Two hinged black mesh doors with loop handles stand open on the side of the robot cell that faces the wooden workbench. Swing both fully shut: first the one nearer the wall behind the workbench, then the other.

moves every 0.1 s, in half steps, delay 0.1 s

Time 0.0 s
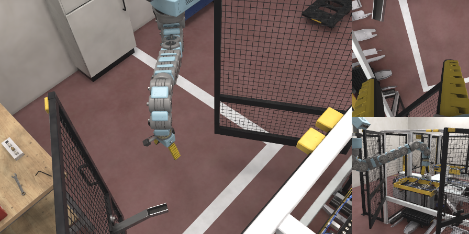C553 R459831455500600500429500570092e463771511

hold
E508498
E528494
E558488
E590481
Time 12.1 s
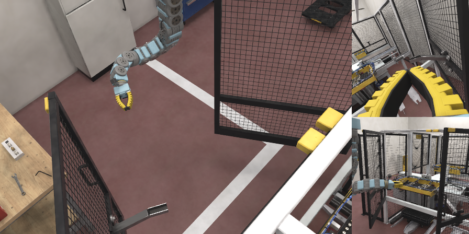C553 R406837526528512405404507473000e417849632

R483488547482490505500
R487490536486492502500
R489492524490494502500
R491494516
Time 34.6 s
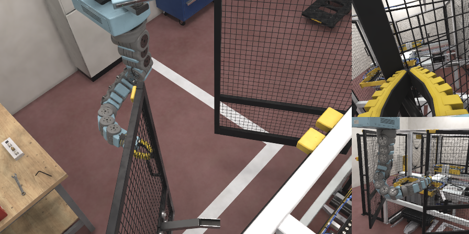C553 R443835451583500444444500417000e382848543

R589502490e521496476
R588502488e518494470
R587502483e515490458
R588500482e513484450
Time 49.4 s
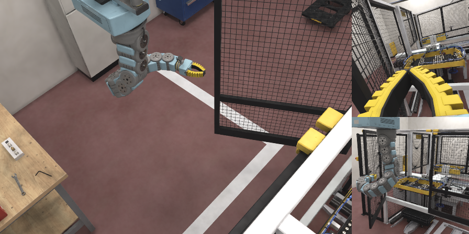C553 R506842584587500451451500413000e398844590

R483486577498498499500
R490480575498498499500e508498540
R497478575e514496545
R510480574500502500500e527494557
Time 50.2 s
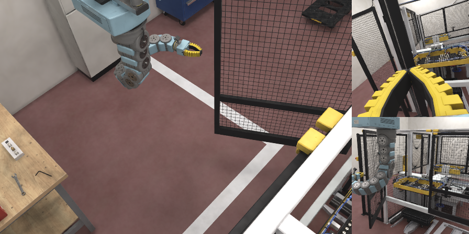C553 R505836617587500450450500413000e406841612

R573498526502520501500
R580500506502522501500
R578506488500522500500
R567504473500518500500
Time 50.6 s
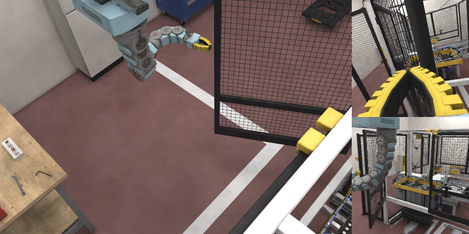C553 R517835624580499439439500420000e427840625

R552500466500512503500
R536498467500510503500e538504498
R526500475502506501500e528508496
R517500483
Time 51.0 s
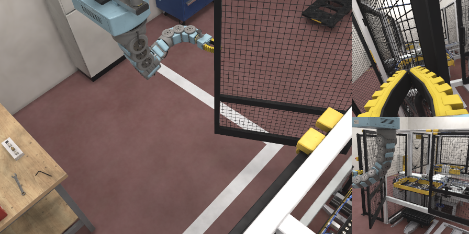C553 R531835617571499429429499429000e442840627

R510500490500502500500
R504500495
hold
R500500500
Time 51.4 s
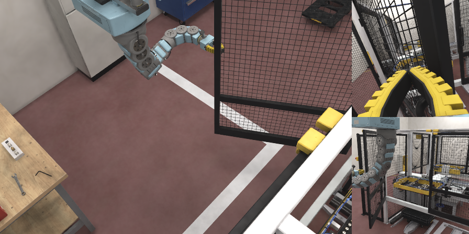C553 R534835615569500428428500431000e444841627

hold
hold
hold
R501500496
R500500493502502501500
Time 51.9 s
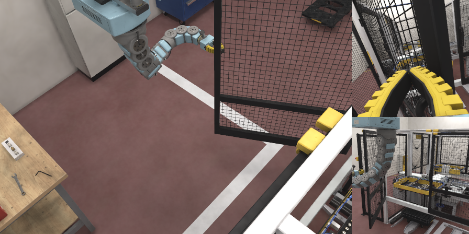C553 R534835615569500428428500431000e444841627

R500498490
R498498486500502500500
R494502478
R493502472499502502500
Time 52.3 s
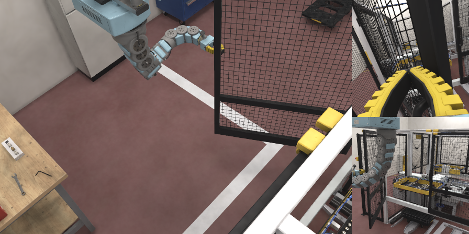C553 R534835612568500427427500432000e444840626

R492500467499504502500
R492496460500506500500
R488496452
R486498448498504499500
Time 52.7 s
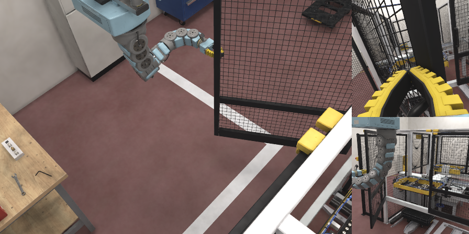C553 R532835605567501425425499433000e441842623

R485502442498506499500
R487502436501506498500
R488502429500506500500e485514467
R488502419500506500500
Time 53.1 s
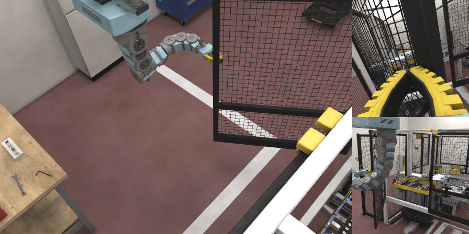C553 R530835592564500423423500436000e437843618

R492500417500506500500
R492500412500508500500
R492500410498506499500
R490498406498506499500
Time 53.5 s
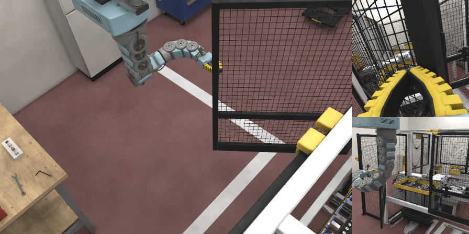C553 R528835574561501420420500439000e434845610

R492500402500506500500e498508462
R495500402500506500500e501508461
R500500406500504500500e508506466
R504504411500504500500
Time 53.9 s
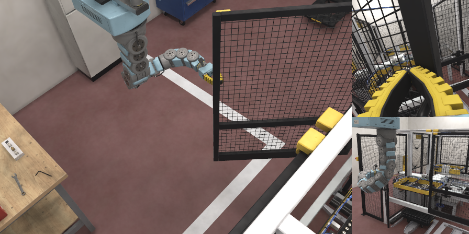C553 R527835552557500418418500443000e433847602

R507504413
R510504413
R510502408
R513500405
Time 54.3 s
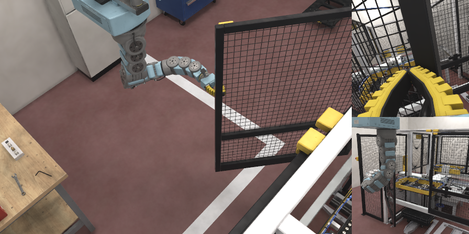C553 R528835535556500417417500444000e437847596

R515502405e538494478
R519502410e547492480
R520500413e555486483
R522500412e561482481
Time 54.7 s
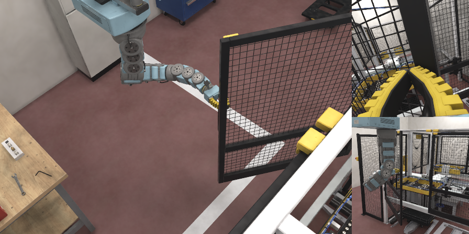C553 R531835512555500417417500445000e446845592

R520500415e563478479
R519502420e564470480
R522504427502496501500e569460481
R525502429502494501500
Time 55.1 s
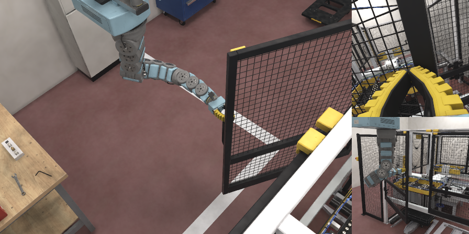C553 R536835493555500416416499445000e460842587

R523496432500494500500
R521496441501494498500
R520500453501494498500
R519502457502494501500
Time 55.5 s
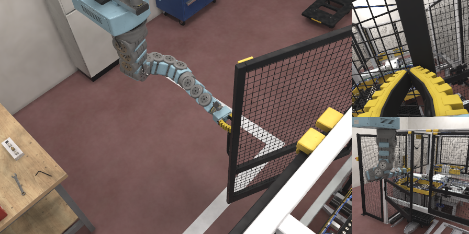C553 R540835478556500417417500444000e474834580

R522500447502494501500e534494453
R529500430502492501500e539500434
R535500419500492500500
R539500417501492498500e538506414
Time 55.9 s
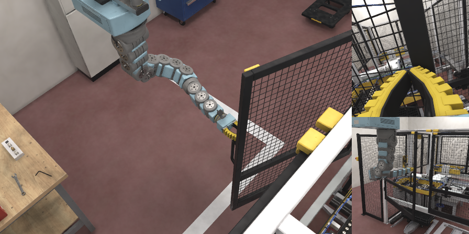C553 R545835466559500419419499441000e481834569

R538498418502492501500e531510411
R544502420502490501500e525512405
R544502416502492501500e523508401
R548500418502492501500e523502398
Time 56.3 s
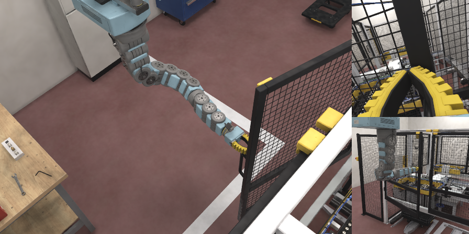C553 R554836448563499422422499437000e488838549

R548498421502492501500
R551496423503492500500
R552498426502492501500
R550500432502492501500
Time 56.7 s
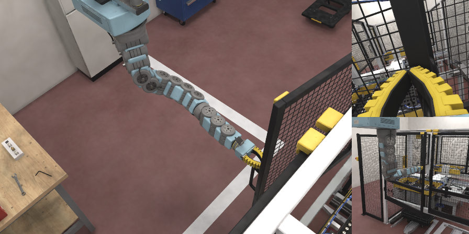C553 R565836430566499425425500434000e492839527

R549500440502492501500
R546502444502492501500
R542504449
R538506456
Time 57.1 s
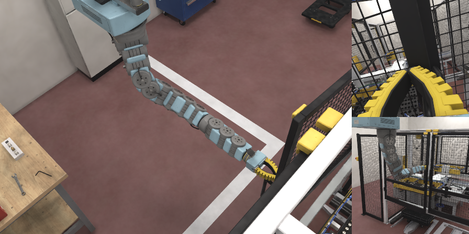C553 R576835416569499428428500431000e493837505

R531504461502496501500
R528506466
R524506471
R522502477502498501500
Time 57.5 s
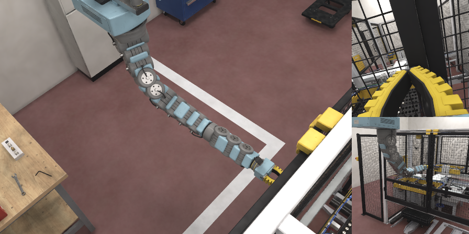C553 R583836407571499429429500429000e495836492

R520506480
R517502480
R516498482
R513500482
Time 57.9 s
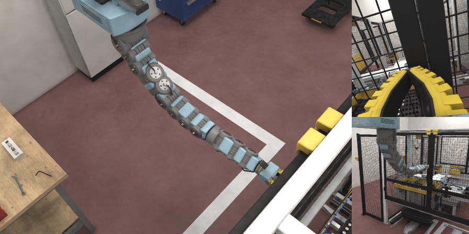C553 R587836403572500430430499428000e498833487

R507502488
R507500490
hold
hold
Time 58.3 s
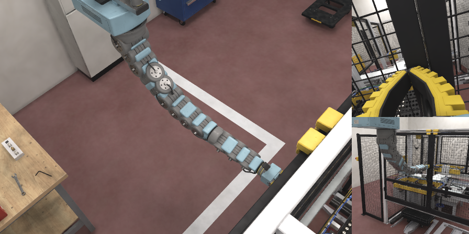C553 R588836401571500430430500429000e500831485

R501500498
R495502504
R488506509
R485500517
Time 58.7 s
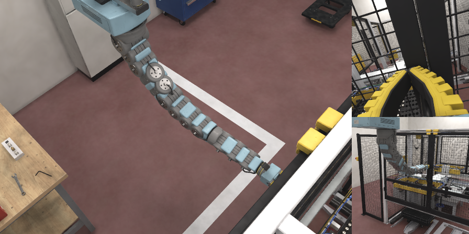C553 R588836401572500430430500428000e499832485

R483502520
R483494520e483494520
R481496523e484508528
R475492524e484518535
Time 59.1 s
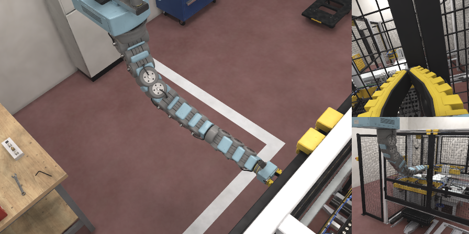C553 R585837405571501430430500429000e496833489

R475502527e487528538
R475502524e487530535
R480500527498500499518e490528535
R482500521e491520528
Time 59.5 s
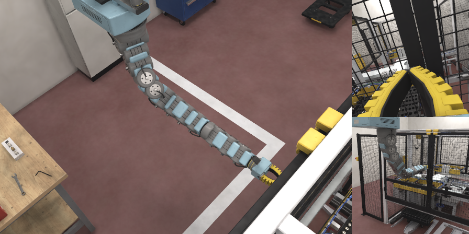C553 R579836410572501430430500428000e493838497

R491498513e456424475
R490496510e492510511
R487502515500500500500e447412471
R487504515e491514516
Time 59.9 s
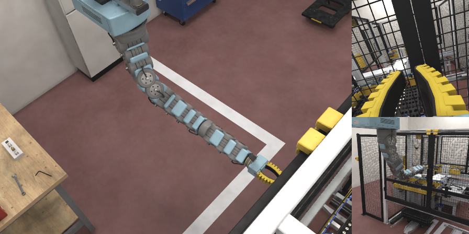C553 R576836413571500430430500429019e491841501

R489494512498500499500e444396464
R489492512e495504514
R490486510e422388438
R488500513500500500500e410394424
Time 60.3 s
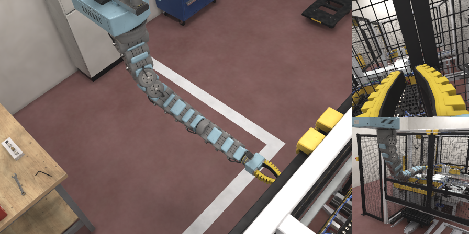C553 R573835416572500430430500428019e490843504

R485504514e397402414
R479504522502500501522e490510530
R464504536e463536527
R459508542500500500500e438548507
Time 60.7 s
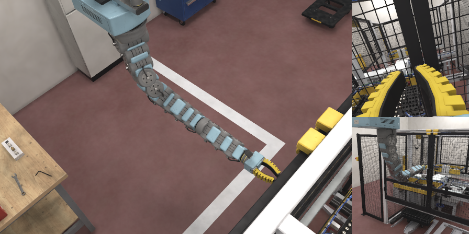C553 R573835417572499430430500428019e489843507

R462492542497500498531e427538498
R454494548e446528530
R449502552e471522566
R446502550500502500522e484516583
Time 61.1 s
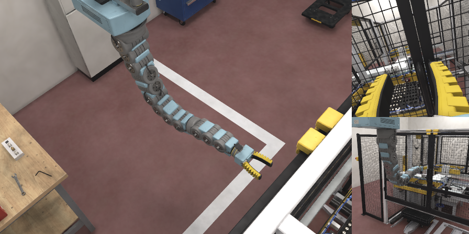C553 R562836427572500430430499428065e476851510

R445504551e460520558
R448502551498500499515e434524529
R455500544e434520516
R466500532e447514508
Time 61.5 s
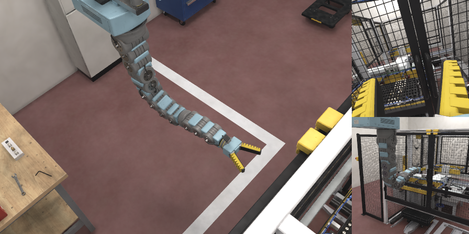C553 R552836437571501430430499429090e467856523

R477500521e458508499
R486502512e467504491
Re476500482
Re481498479
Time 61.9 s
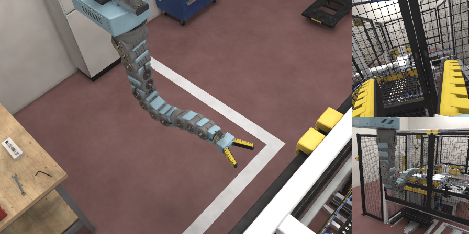C553 R545836444572501430430499428092e457858523

Re482496477
Re482494477
Re481492476
Re479490475
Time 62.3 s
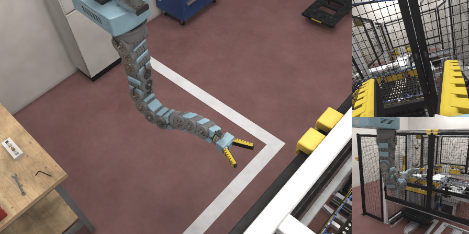C553 R545836444572500430430499428092e453857518

Re480488473
Re480486473
Re433372369
Re436364374
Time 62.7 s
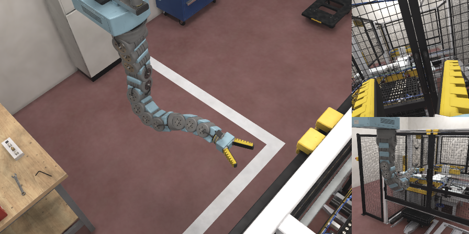C553 R545836444572500430430499428092e449854512

hold
hold
hold
hold
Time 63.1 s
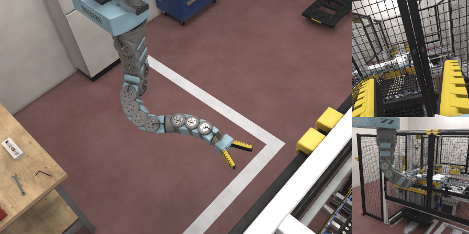C553 R544838444572501430430499428092e441840498

hold
E496499
E480498
E453495
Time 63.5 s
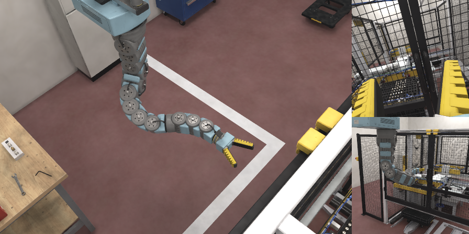C553 R545836444572500430430499428092e441837496

E421492
E392488
E368486
E352484
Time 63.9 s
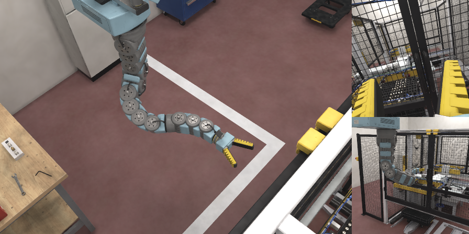C553 R545836444572500430430499428092e441837496

E346484
E349484
E362485
E383488
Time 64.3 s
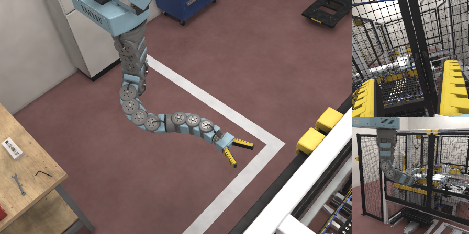C553 R545836444572500430430499428092e441837496

E412491
E446494
hold
hold
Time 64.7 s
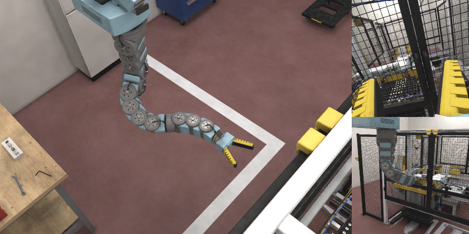C553 R545836444572500430430499428092e441837496

hold
hold
hold
hold
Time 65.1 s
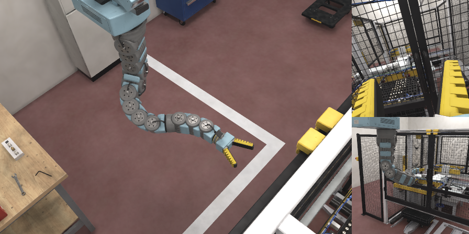C553 R545836444572500430430499428092e441837496

hold
hold
hold
hold
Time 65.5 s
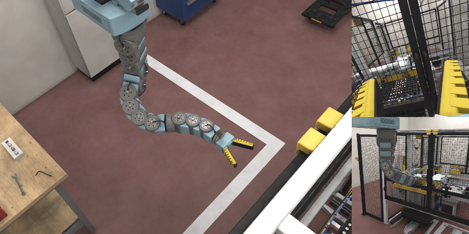C553 R545836444572500430430499428092e441837496

hold
hold
hold
hold
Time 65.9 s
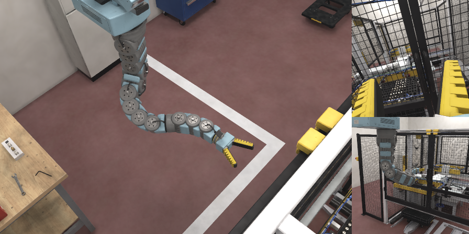C553 R545836444572500430430499428092e441837496

done
